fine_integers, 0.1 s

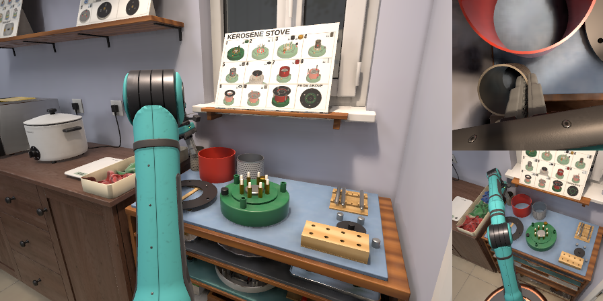R 646 520 107, 13 -32 -94, -93 -37 0, 4. Camera -87 -268 449, 73 61 -31, 63 -78 -3
64567,52022,10687,24155,-16305,4238,386

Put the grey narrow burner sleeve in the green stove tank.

63946,52043,11817,24160,-16307,4244,0
